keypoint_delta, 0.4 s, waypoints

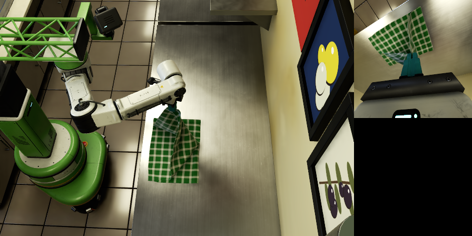R -73 1208 831, 0 100 0, 30 0 95, 2. Camera 2339, -4 84 54, 100 5 0

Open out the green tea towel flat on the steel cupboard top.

R518488649504501505495500498
